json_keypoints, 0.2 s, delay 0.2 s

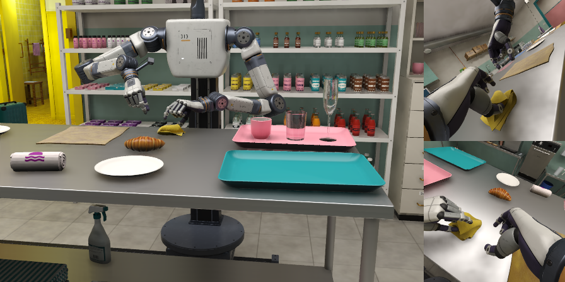R 471 -135 997, -7 37 -93, 99 17 0, 32, tips 15 14 124, 15 79 125, 6 43 75, -10 40 66, -22 39 60. L 462 -33 948, 44 -54 -72, -46 55 -69, 32, tips 15 -14 124, 15 -79 125, 6 -44 74, -10 -40 66, -22 -39 60. Base. Camera 2134 417 1288, -96 -16 -24, -17 99 -1
{"right": {"points": [478.6, -179.6, 1108.2, 445.1, -139.7, 997.1, 496.1, -130.9, 996.9], "thumb": [14.9, 14.4, 123.9], "index": [15.0, 79.3, 125.2], "middle": [6.5, 43.1, 74.6], "ring": [-9.6, 40.3, 66.4], "little": [-21.6, 38.6, 59.6]}, "left": {"points": [408.6, 31.8, 1034.6, 449.5, -18.2, 930.2, 473.7, -46.9, 966.4], "thumb": [14.9, -14.3, 124.3], "index": [15.2, -79.2, 125.3], "middle": [6.2, -43.8, 74.1], "ring": [-10.2, -40.4, 66.1], "little": [-21.7, -39.3, 59.8]}, "base": [0.0, 0.0, 0.000]}

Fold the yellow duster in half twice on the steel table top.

{"right": {"points": [478.7, -179.6, 1108.2, 445.1, -139.7, 997.0, 496.2, -131.0, 996.8], "index": [15.0, 79.7, 125.1], "middle": [6.5, 43.1, 74.7], "ring": [-9.7, 40.3, 66.8], "little": [-21.4, 38.6, 59.5]}, "left": {"points": [411.2, 21.2, 1040.5, 451.0, -20.2, 932.8, 471.0, -49.1, 960.6], "thumb": [14.9, -19.3, 124.3], "index": [15.2, -73.1, 125.4], "middle": [6.2, -43.8, 74.2], "ring": [-10.3, -40.9, 66.0], "little": [-21.5, -39.3, 59.9]}, "base": [0.0, -0.2, 0.000]}
